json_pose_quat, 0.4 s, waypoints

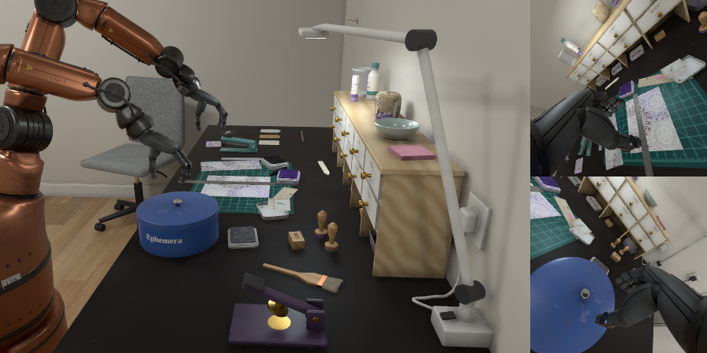R 387 386 930, -1 2 -100, 73 68 0, 61, tips 13 3 105, 18 76 106, 3 76 105, -11 76 102. L 206 637 972, 0 0 -100, -31 -95 0, 59, tips 13 -4 105, 18 -75 106, 3 -75 105, -11 -75 103. Camera 1243 -95 1291, -69 63 -35, 67 74 1
{"right": {"position": [0.387, 0.386, 0.930], "rotation": [0.009, -0.399, -0.917, -0.005], "gripper": 0.061, "thumb": [0.013, 0.003, 0.105], "index": [0.018, 0.076, 0.106], "middle": [0.003, 0.076, 0.105], "ring": [-0.011, 0.076, 0.102]}, "left": {"position": [0.206, 0.637, 0.972], "rotation": [0.002, -0.988, 0.155, -0.001], "gripper": 0.059, "thumb": [0.013, -0.004, 0.105], "index": [0.018, -0.075, 0.106], "middle": [0.003, -0.075, 0.105], "ring": [-0.011, -0.075, 0.103]}}

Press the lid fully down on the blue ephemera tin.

{"right": {"position": [0.416, 0.327, 0.975], "rotation": [0.000, -0.399, -0.917, 0.000], "thumb": [0.013, 0.002, 0.105], "index": [0.018, 0.077, 0.105], "middle": [0.003, 0.077, 0.105]}, "left": {"middle": [0.003, -0.076, 0.105], "ring": [-0.011, -0.075, 0.102]}}
